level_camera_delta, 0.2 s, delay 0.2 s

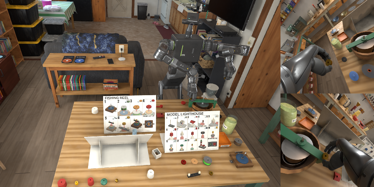R 497 952 1286, -1 100 -2, 6 -2 -100, 29, tips 14 25 123, 24 68 125, 6 69 124, -10 43 56, -22 42 50. L 793 808 1417, 1 100 -2, -20 2 98, 19, tips 14 -28 124, 23 -63 125, 6 -62 125, -10 -43 56, -22 -42 51. Base. Camera 1161, 3 58 81, 100 -6 0

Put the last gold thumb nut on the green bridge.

R498500500501414500503t501498501i500502501m500501501r500497508l501497507 L500499500500500500485t501486496i499508497m500505498r500500500l501500500 B500500500
